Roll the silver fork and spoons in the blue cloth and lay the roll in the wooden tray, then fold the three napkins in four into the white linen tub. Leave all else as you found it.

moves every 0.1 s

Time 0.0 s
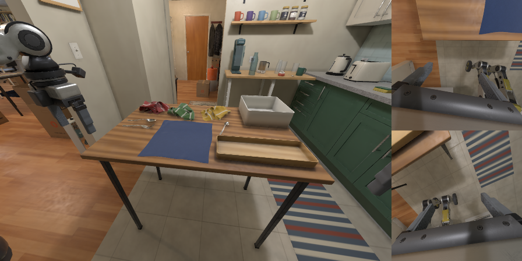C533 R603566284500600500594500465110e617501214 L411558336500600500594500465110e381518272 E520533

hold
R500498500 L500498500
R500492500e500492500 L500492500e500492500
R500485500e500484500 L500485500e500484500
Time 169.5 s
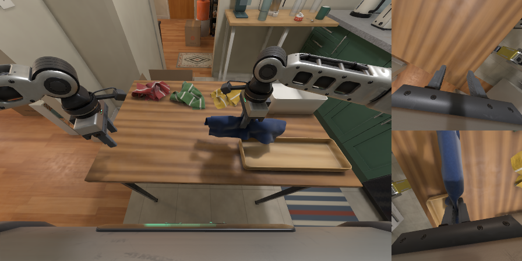C554 R544599323500600499502501600009e606543288 L433597308500600500532500405050e376533264 E500554

R525499505
R524499505
R523499505
R522500504
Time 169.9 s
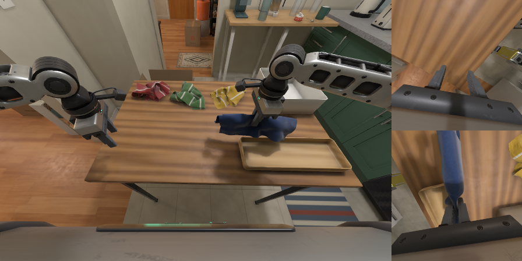C554 R555598325500600500502500600009e612542282 L433597308500600500532500405050e376533264 E500554

R521500503e510495489
R521500503e509494490
R520500504
R520501503
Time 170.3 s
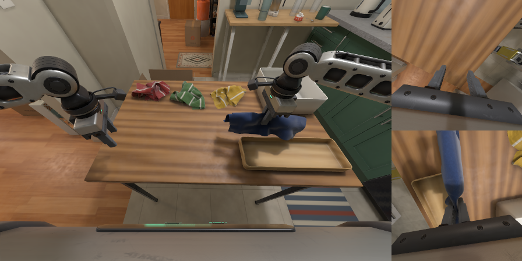C554 R564598327500600500502500600009e616540278 L433597308500600500532500405050e376533264 E500554

R520501503
R520501503
R520501503
R520501503
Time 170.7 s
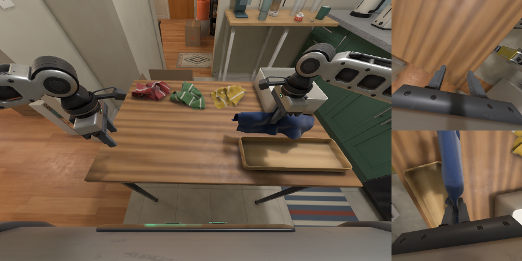C554 R572599328500600500502500600009e619540273 L433597308500600500532500405050e376533264 E500554

R521502503
R520502502
R520502502
R520502502
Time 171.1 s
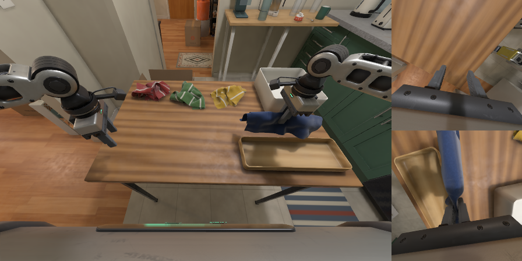C554 R581600329500600499502500600009e621540270 L433597308500600500532500405050e376533264 E500554

R520503502
R519503502
R520503502
R519502502
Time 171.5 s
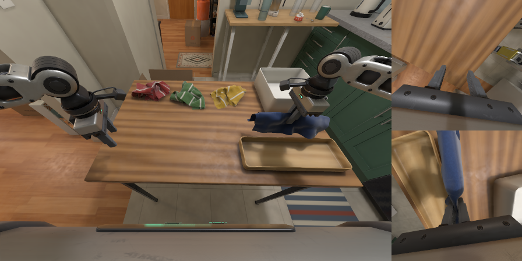C554 R590601330500600500502500600009e623539266 L433597308500600500532500405050e376533264 E500554

R511501501
hold
hold
hold
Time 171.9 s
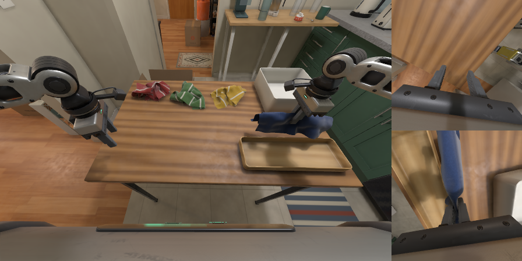C554 R593602330500600500502500600009e623539265 L433597308500600500532500405050e376533264 E500554

hold
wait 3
R499503504
R497506508500499500500
R496507509
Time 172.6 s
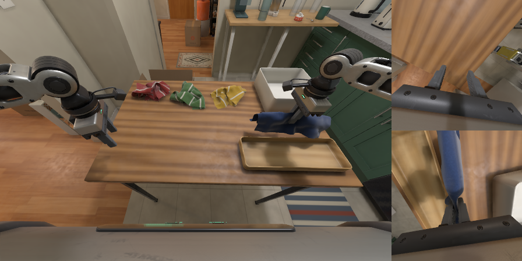C554 R592603332500600500502500600009e622540267 L433597308500600500532500405050e376533264 E500554

R496507508
R498508505
R499508503
R499509501501500501500
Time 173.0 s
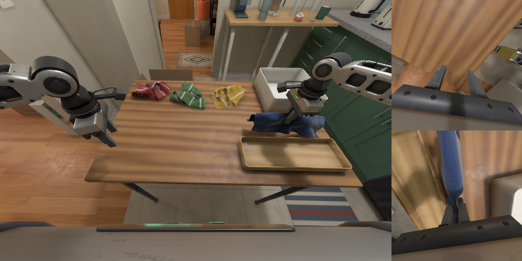C554 R591607334501600499502501600009e621542270 L433597308500600500532500405050e376533264 E500554

R500510499
R500511497500500500500
R500511497e500500500
R500509497
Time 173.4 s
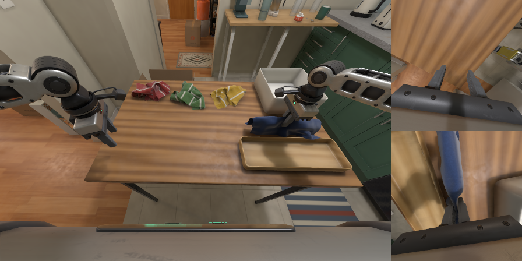C554 R591612333500600500501500600009e621543269 L433597308500600500532500405050e376533264 E500554

R500506496
R500504493499500500500
R500501492
R500500489498500500500
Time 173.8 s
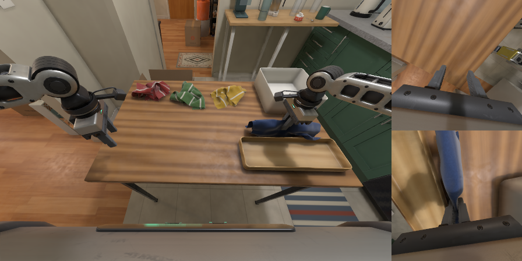C554 R591613331500600499502501600009e621543268 L433597308500600500532500405050e376533264 E500554

R500500487
R500500485498500500500
R500500484498500500500
R500500483498500500500
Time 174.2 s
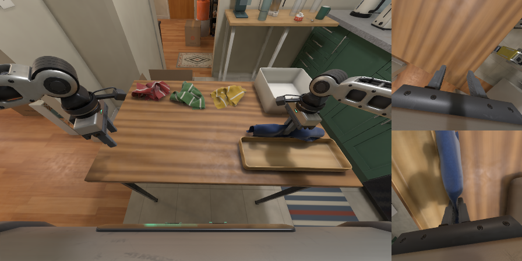C554 R591614325500600497501503600009e623542264 L433597308500600500532500405050e376533264 E500554

R500500482498500500500
R499500481498500500500
R499500482498500500500
R500499483498500500500
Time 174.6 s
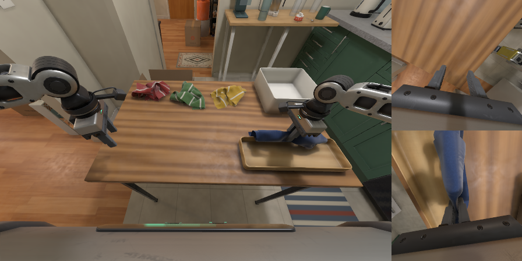C554 R590614317500600494502506600009e625541260 L433597308500600500532500405050e376533264 E500554

R500500484
R500500485498500500500
R500500486498500500500
R500501488496500500500
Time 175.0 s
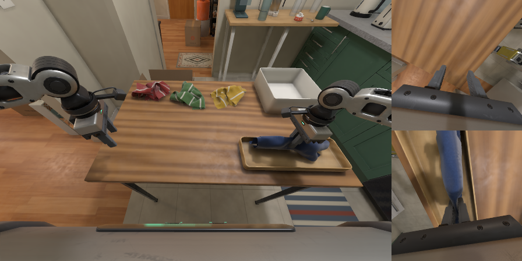C554 R590614310500600492502508600009e627540256 L433597308500600500532500405050e376533264 E500554

R500503489495500500500
R500504489494500500500
R499505488494500500500
R499506489494500500500
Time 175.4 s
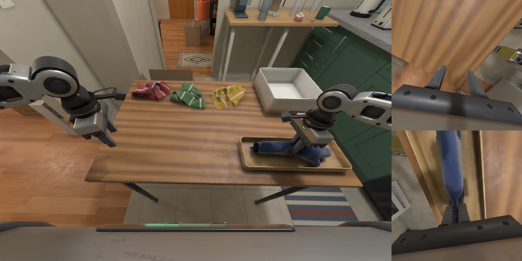C554 R590616306500599484502516599009e627541256 L433597308500600500532500405050e376533264 E500554

R500507491494500500500
R500507493494500500500
R500506495494500500500
R500505496493500500500
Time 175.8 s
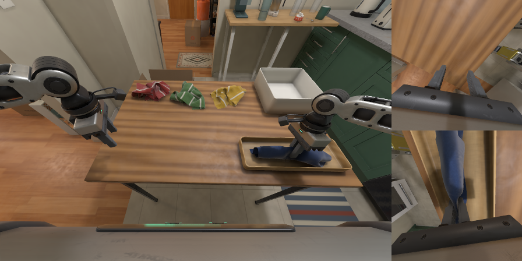C554 R590619302500597475502525597009e626542258 L433597308500600500532500405050e376533264 E500554

R500504497492500500500
R500503497491500500500
R500503497491500500500
R500503497491500500500e494502513
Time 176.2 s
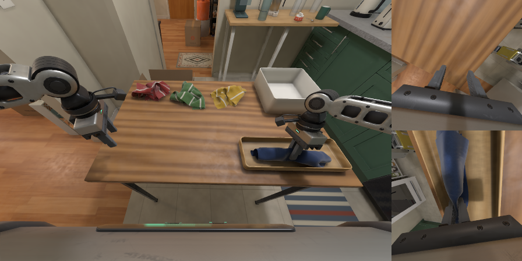C554 R590620301499593463502537593009e624545262 L433597308500600500532500405050e376533264 E500554

R500503498491500500500
R500502499491500500500
R500502497491500500500
R500502497491500500500
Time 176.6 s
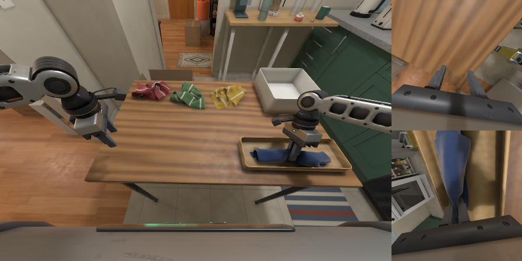C554 R590622300499587451502550587009e621546268 L433597308500600500532500405050e376533264 E500554

R499502498491500500500
R500501498492500500500
R500501498492500500500
hold
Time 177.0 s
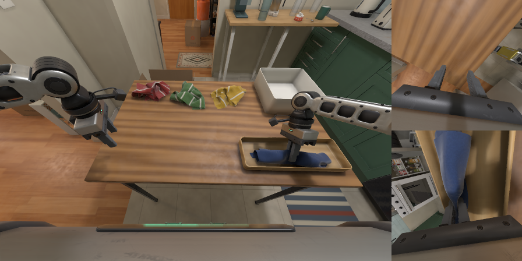C554 R590622299499580440501560580008e618549272 L433597308500600500532500405050e376533264 E500554

R500500500498500500500
hold
hold
R499501500
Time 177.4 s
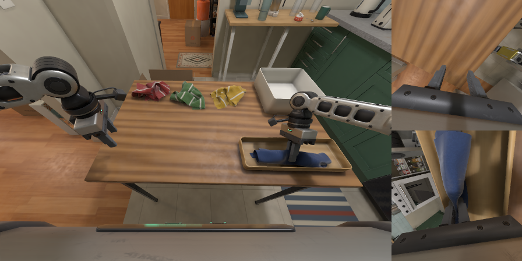C554 R590623299499579438501562579008e617549273 L433597308500600500532500405050e376533264 E500554

hold
R500501499
hold
R500500499
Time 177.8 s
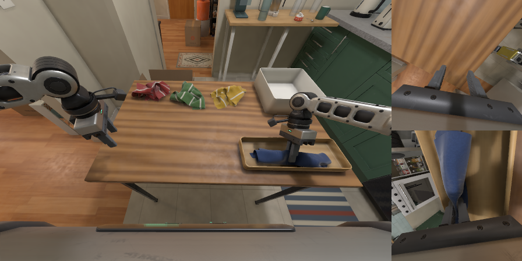C554 R590623299499579439501561579008e617549273 L433597308500600500532500405050e376533264 E500554

R500500498500500500505
R500500498
R500499498500500500506
R500499498
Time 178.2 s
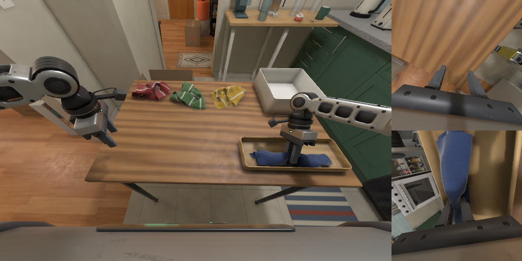C554 R590622298499579439501561579019e618549272 L433597308500600500532500405050e376533264 E500554

R500499498500500500507
hold
R500500499
R500498500
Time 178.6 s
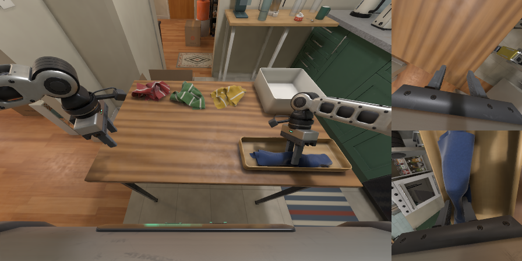C554 R590622297499579439501561579026e618549271 L433597308500600500532500405050e376533264 E500554

R500496502501500500500
R500493504
R500492506501500500500
R500491508501500500500
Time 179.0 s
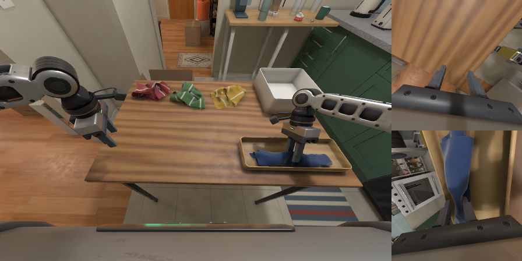C554 R590619299499580440501560580026e618548272 L433597308500600500532500405050e376533264 E500554

R500490509
R500490509501500500500
R500489509
R500489509501500500500
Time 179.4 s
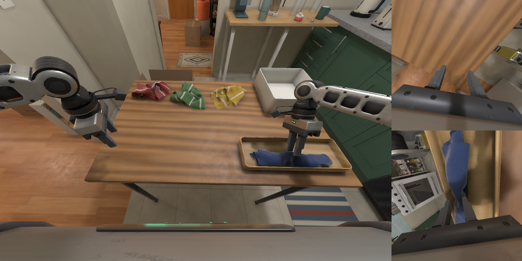C554 R590614303499581441501559581026e618547273 L433597308500600500532500405050e376533264 E500554

R500489509502500500503
R500489509506502499500
R500489509510503498503
R499489509511504498500
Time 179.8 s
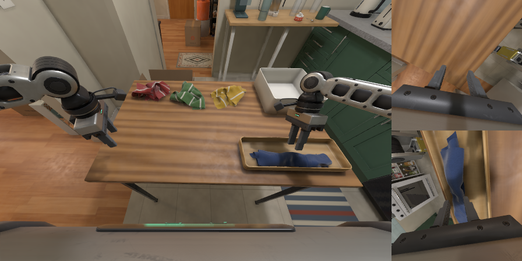C554 R590610307499586450505550586032e619544272 L433597308500600500532500405050e376533264 E500554

R498488509512505498503
R498487509512505498500
R497486509512504498500
R496486509512504498500
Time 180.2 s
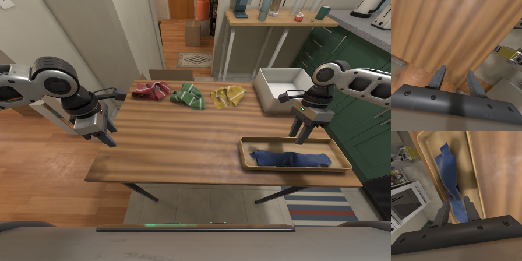C554 R589604311499594466512534593035e622541267 L433597308500600500532500405050e376533264 E500554

R496485510512504498505
R496484509512504498500
R497485508511504498500
R498490505507503499500
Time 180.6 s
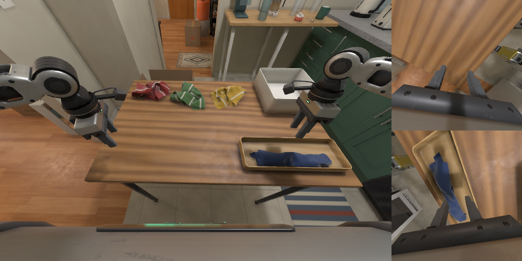C554 R587597315500598482519517597040e624539263 L433597308500600500532500405050e376533264 E500554

hold
hold
R500500500
R500500500 B501500500
B510500499
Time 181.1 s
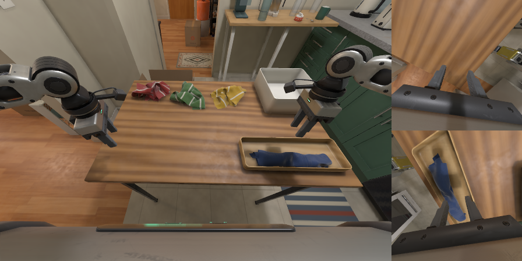C554 R587597315500599483519517597040e624538263 L433597308500600500532500405050e376533264 E500554

B525500497
B537500496
B540500496
B532500497
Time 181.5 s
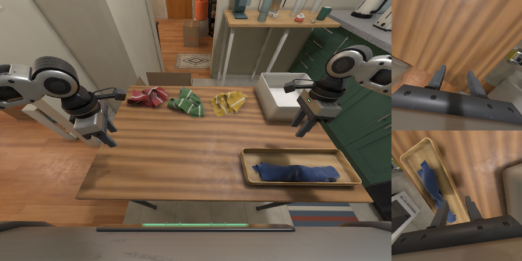C554 R587597315500598483519517597040e624538260 L433597308500600500532500405050e376533261 E500554

B516500498
hold
hold
hold
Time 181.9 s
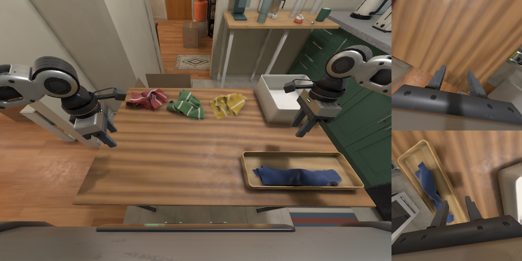C554 R587597315500599483519517597040e624538263 L433597308500600500532500405050e376533265 E500554

hold
hold
hold
R492497506501506499500
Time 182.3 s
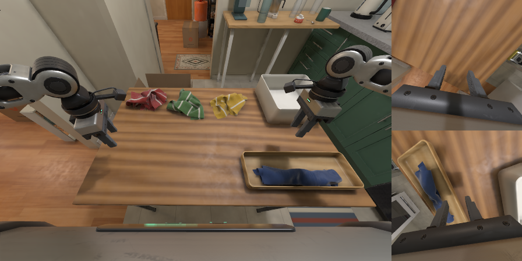C554 R587597315500599483520517597040e624538263 L433597308500600500532500405050e376533264 E500554

R484494512502512499500
R481493515503514499500
R481493515503514499500
R482494515503514499500
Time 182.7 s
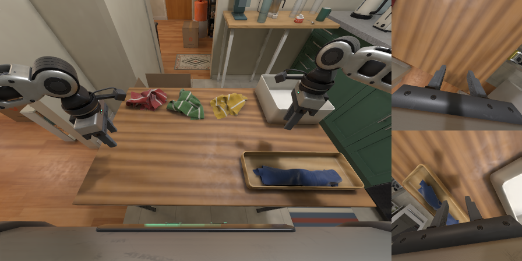C554 R579594322499599487540512591040e621539269 L433597308500600500532500405050e376533264 E500554

R482495514503514499500
R482497514503515499500
R482497514503515499500
R482498514503514499500
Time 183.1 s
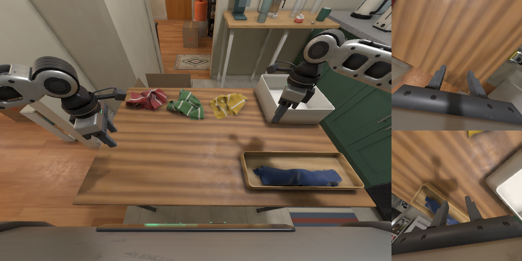C554 R571592328498600492559508580040e618539275 L433597308500600500532500405050e376533264 E500554

R482498514503514499500
R482499514503514499500
R483499513503514499500
R483499513502514499500
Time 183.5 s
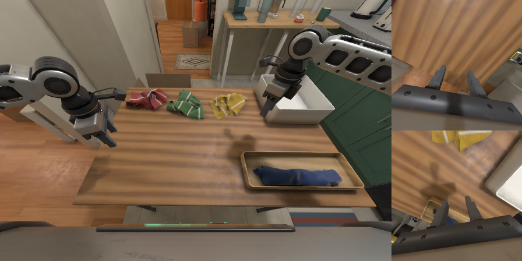C554 R564592334498600496575504566040e613540281 L433597308500600500532500405050e376533264 E500554

R483500513502514499500
R483500513503514498500e487499514
R483500513503514498503e487496514
R483500512502515499500e486500513
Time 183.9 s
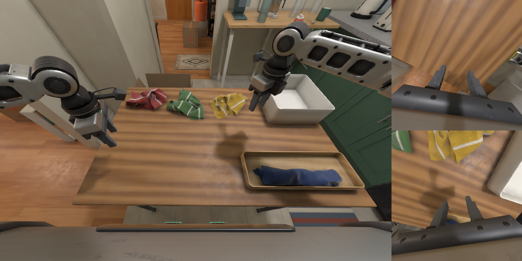C554 R556592339500600500587500549043e607539287 L433597308500600500532500405050e376533264 E500554

R483502511501515500496e486503512
R483504512500515501500e485503512
R483506512500515500500e485502512
R483507511500516500500
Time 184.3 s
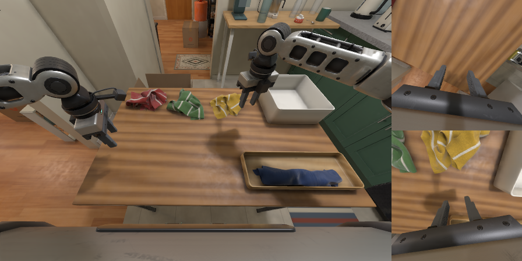C554 R549594344500600500596500527037e601540293 L433597308500600500532500405050e376533264 E500554

R483508511500516500500
R484509511501515500500
R484511511501515500496
R483513511500516500500
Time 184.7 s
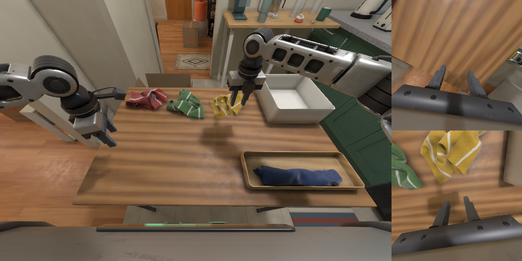C554 R542598349500600500600500504033e594543297 L433596308500600500532500405050e376533264 E500554

R483513511500516500500
R484514510500515500500
R484516510500515500500
R484517510501515500500
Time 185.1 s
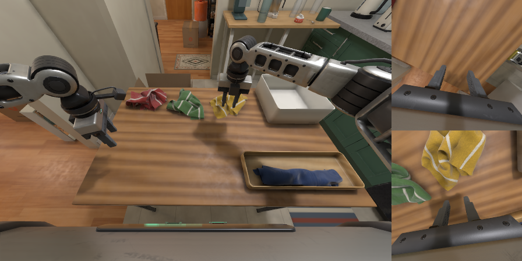C554 R535604354500600500598500480033e585546301 L433596308500600500532500405050e376533264 E500554

R484517510501515500497
R484517510500516500500
R485516509500515500500
R491510506500509500500
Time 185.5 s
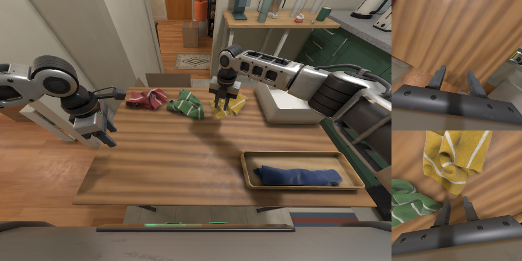C554 R528611358500600499591500459030e576550303 L433596308500600500532500405050e376533264 E500554

R497504502
hold
hold
hold
hold
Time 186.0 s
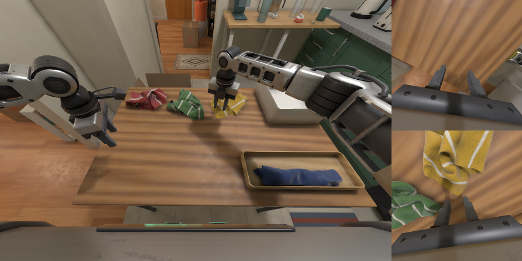C554 R528612358500600500591500459030e575550304 L433596308500600500532500405050e376533264 E500554

R502507501501500500503
R503514502501500500496
R503516502
R502515502
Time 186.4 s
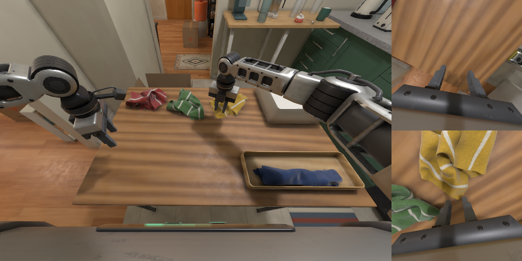C554 R529617359500600500591500459026e575552303 L433596308500600500532500405050e376533264 E500554

R502513501
R501512501
R501510500
R500510500500500500503
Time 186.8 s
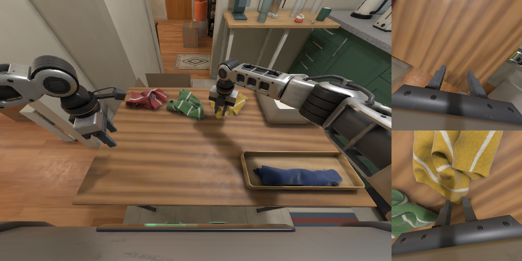C554 R530622359500600500591500459028e574555303 L433596308500600500532500405050e376533264 E500554

R500508500e498500500
R500507500500500500495
R500506501
R500506500
